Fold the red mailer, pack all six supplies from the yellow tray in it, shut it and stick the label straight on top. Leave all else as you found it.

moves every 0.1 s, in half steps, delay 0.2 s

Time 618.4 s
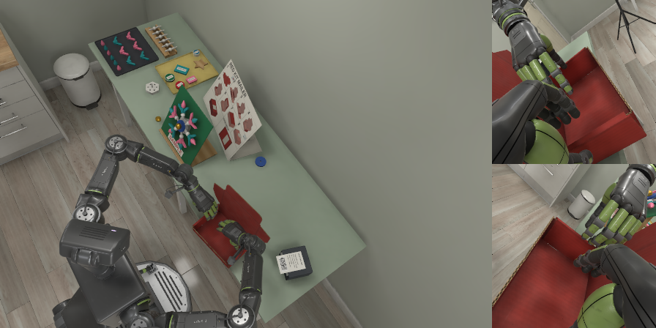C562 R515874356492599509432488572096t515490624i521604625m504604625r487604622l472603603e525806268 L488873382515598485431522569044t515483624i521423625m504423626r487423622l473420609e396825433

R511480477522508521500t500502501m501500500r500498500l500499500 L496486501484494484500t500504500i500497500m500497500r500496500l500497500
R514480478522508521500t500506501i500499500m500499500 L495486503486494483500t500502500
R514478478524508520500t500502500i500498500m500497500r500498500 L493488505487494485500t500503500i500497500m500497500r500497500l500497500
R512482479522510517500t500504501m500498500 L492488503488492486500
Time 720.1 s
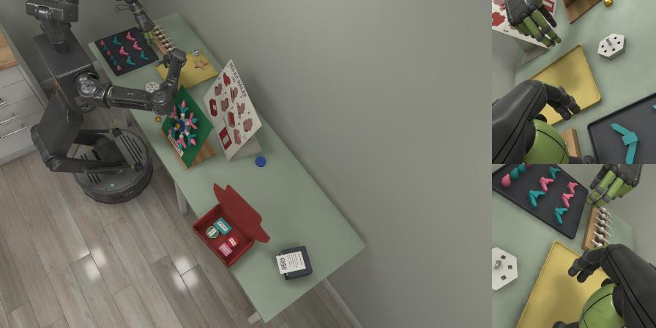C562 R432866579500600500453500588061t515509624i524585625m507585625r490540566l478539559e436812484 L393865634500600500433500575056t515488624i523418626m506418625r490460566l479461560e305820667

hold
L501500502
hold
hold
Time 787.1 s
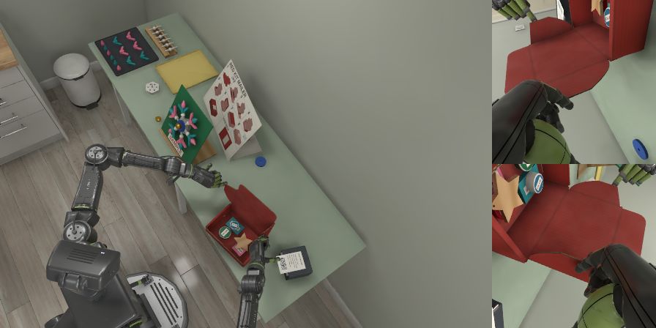C562 R557852342575550543448505585067t515488623i515597626m506543574r490540566l479539559e519813229 L502852420565550557436496577066t515512623i515404626m506457574r490460566l479461560e381820418

Li500497499
Ri501500500
hold
hold
hold
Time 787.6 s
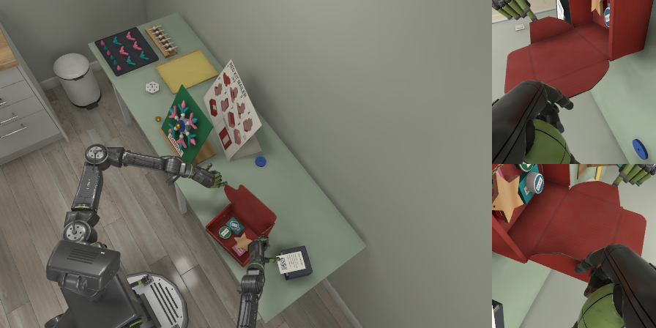C562 R557853342575550543448505585066t515488623i516595626m506543574r490540566l479539559e519813229 L502852420565550557436496577066t515512623i515404626m506457574r490460566l479461560e381820418

hold
hold
hold
Ri500501500
Li500498500
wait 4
Li500497499
Ri500502500 Li501497499
Li501496499
hold
hold
Ri499503499
hold
Ri499504499 Li500497499
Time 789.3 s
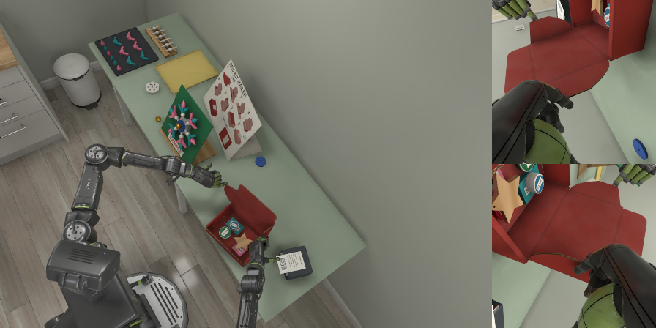C562 R557853342575550543448505585066t515488623i516595627m506543574r490540566l479539559e519813229 L502852420565550557436496576067t515512623i516403626m506457574r490460566l479461560e381820418

Ri500504499
hold
hold
Ri500503499
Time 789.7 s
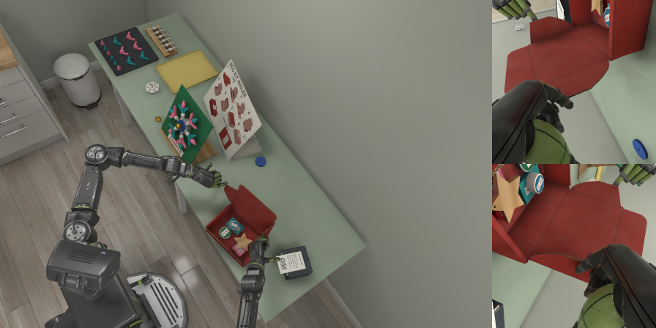C562 R557853342575550543448505586067t515488623i515596626m506543574r490540566l479539559e519813229 L502852420565550557436496577067t515512623i516404626m506457574r490460566l479461560e381820418

Ri500503499
Li500497500
Li500498500
hold
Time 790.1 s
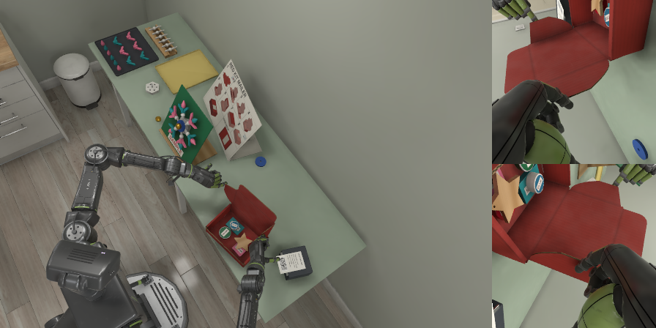C562 R557853342575550543448505586067t515488623i515597626m506543574r490540566l479539559e519813229 L502852420565550557436496577067t515512623i516403626m506457574r490460566l479461560e381820418

Ri500501500
Li500498499
Li500497499
Ri500501500
Ri500501500
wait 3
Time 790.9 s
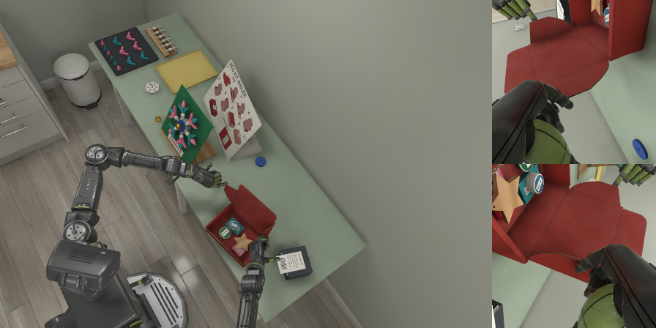C562 R557853342575550543448505586067t515488623i516596626m506543574r490540566l479539559e519813229 L502852420565550557436496577067t515512623i515403626m506457574r490460566l479461560e381820418

hold
hold
Ri500502499
Ri500503499 Li500498500
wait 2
Li500498499
Ri500501500
Li500497499
Li500496499
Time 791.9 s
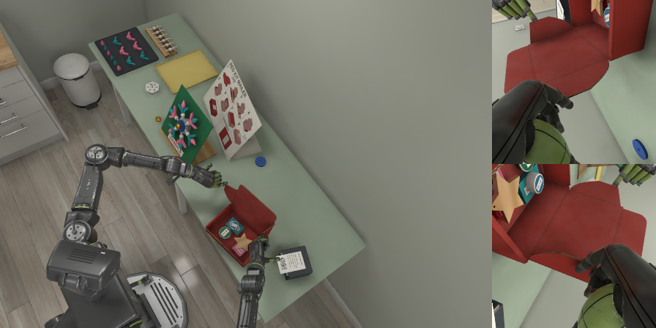C562 R557853342575550543448505586067t515488623i516597626m506543574r490540566l479539559e519813229 L502852420565550557436496577067t515512623i515403626m506457574r490460566l479461560e381820418

hold
hold
hold
Li500497499
hold
hold
Li500498500
hold
Ri499502499 Li500499500
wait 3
Ri500502500
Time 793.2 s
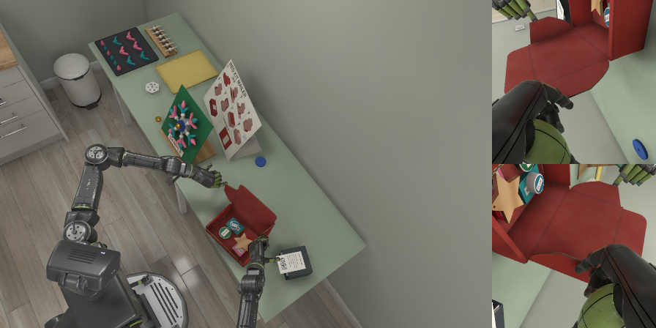C562 R557853342575550543448505586067t515488623i515596626m506543574r490540566l479539559e519813229 L502852420565550557436496577067t515512623i515404626m506457574r490460566l479461560e381820418

Ri500501500 Li500498499
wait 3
Ri500501500 Li500498500
hold
Ri501501500 Li500499500
hold
hold
Li500499500
Li500499500
Li500500501
hold
Ri500502499
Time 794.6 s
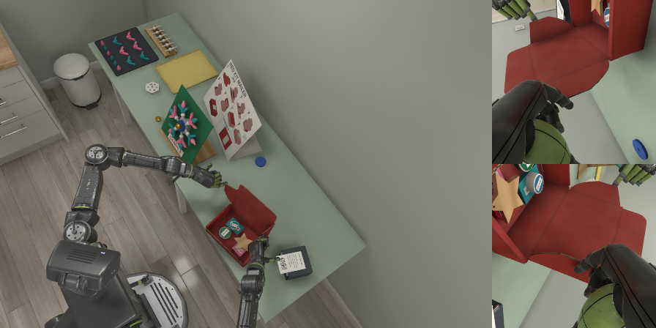C562 R557853342575550543448505586066t515488623i516595626m506543574r490540566l479539559e519813229 L502852420565550557436496577067t515512623i515404626m506457574r490460566l479461560e381820418

Li500494498
Li500491497
Li500490497
Li500490497
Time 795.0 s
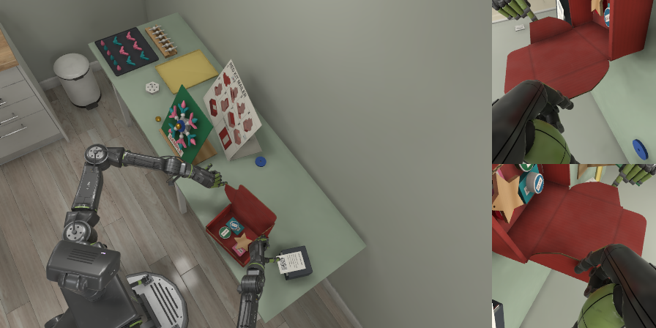C562 R557853342575550543448505586066t515488623i516595626m506543574r490540566l479539559e519813229 L502852420565550557436496576067t515512623i515403626m506457574r490460566l479461560e381820418

Ri499501500 Li500492497
hold
Ri499500500 Li499495498
hold
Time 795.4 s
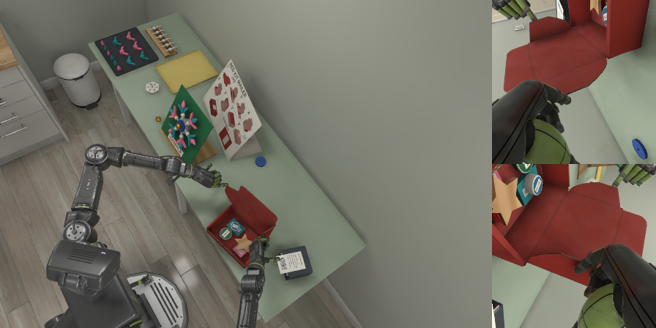C562 R557853342575550543448505586066t515488623i516595626m506543574r490540566l479539559e519813229 L502852420565550557436496576071t515512623i516395624m506457574r490460566l479461560e381820418

hold
Ri500501500
hold
Li500498499
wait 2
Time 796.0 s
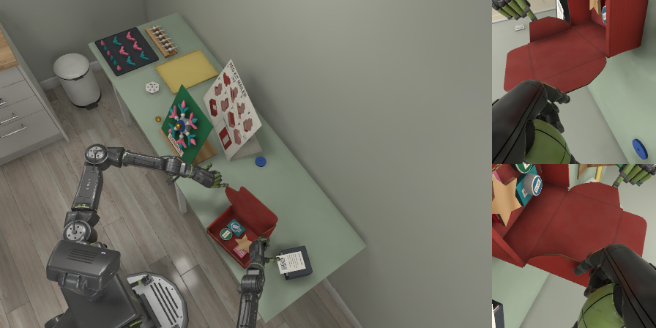C562 R557853342575550543448505586065t515488623i515593626m506543574r490540566l479539559e519813229 L502852420565550557436496577072t515512623i515393623m506457574r490460566l479461560e381820418

Ri500503500 Li500498499
Ri501503500
hold
Ri500503499 Li500498499
Ri500504499
Ri500505499 Li500499500
Ri500505499 Li500501500
